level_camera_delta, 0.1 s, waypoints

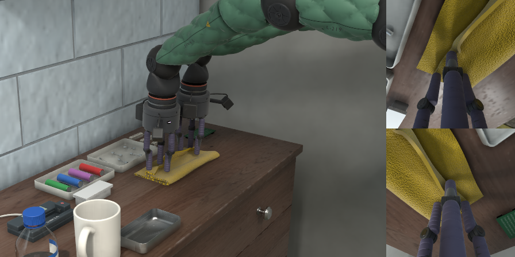R 3 546 1359, -4 100 3, -80 -5 60, 34. L -67 545 1250, -5 100 4, 90 3 44, 34. Camera 1356, 1 34 94, 100 -2 0

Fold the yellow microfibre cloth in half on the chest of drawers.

R481496515502500503500 L479496512502500503500
